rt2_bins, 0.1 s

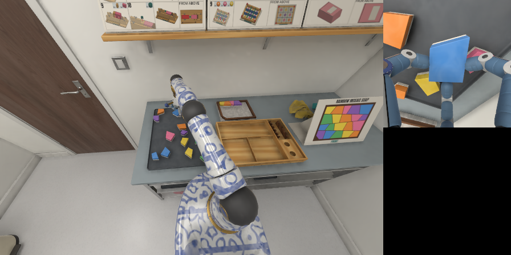R 678 192 74, 1 0 -100, 100 7 1, 43, tips 0 -33 134, 26 19 134, -19 11 129. Base. Camera 15 147 744, 61 -4 -79, -6 -100 0

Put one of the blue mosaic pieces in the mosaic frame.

0 137 112 131 128 123 120 205 128 128 128 129 128 128 128 128 128 128 128 128
